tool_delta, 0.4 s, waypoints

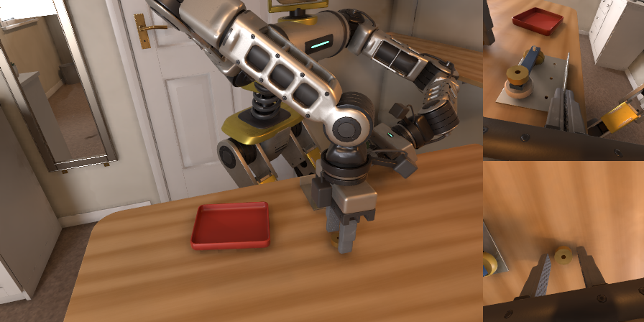R 128 388 393, 0 100 0, 15 0 -99, 40. L 202 387 586, -88 45 -14, -15 0 99, 3. Base. Camera 1189, -5 51 86, 100 9 0

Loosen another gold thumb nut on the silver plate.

R501499478501500511500 L500500500500499499498 B500500500
